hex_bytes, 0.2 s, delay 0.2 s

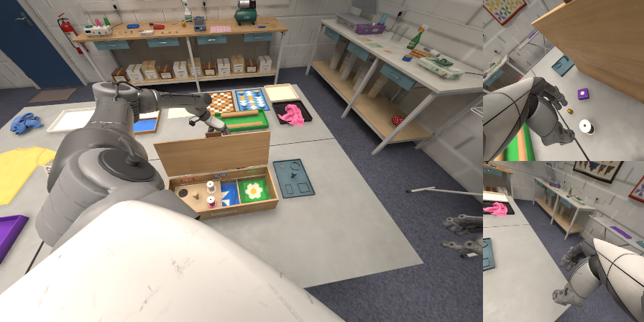R 586 490 109, -18 97 18, 71 0 70, 49, tips 13 18 134, 25 83 135, 7 84 135, -11 84 131. L -132 660 653, -5 100 0, -99 -5 9, 51, tips 13 -17 134, 25 -84 135, 7 -85 135, -11 -85 131. Base. Head 36 53. Camera 835, 0 80 60, 100 0 0

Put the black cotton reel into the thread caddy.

80080080080080080087B8008008008008008008008008008008008008037F485280080080080E800800800800800800800800800800800800800800800800800
